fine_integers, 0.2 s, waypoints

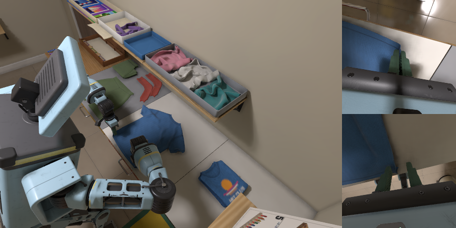R 383 -170 803, -7 3 -100, -7 -100 -3, 34. L 386 119 790, -5 -23 -97, 0 97 -23, 3. Base. Camera 164 -658 1831, 44 49 -75, 77 -64 3
38345,-17015,80253,-31090,1146,1077,3424,38576,11903,78962,-86,-30723,3608,301,0,0,0

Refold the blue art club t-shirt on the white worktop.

38481,-17157,81071,-31214,1002,1192,3425,38572,11493,79571,-76,-30733,3245,122,-30,0,0
